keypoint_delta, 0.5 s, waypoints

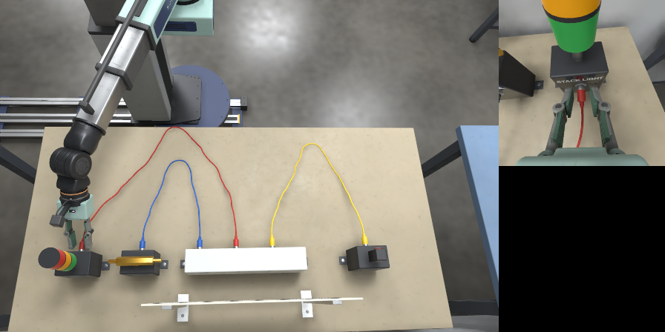R -387 1008 140, -3 67 -74, -100 0 4, 29. Camera 1073, 6 94 34, 100 -6 0

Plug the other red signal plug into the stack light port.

R500491506504500500495500500
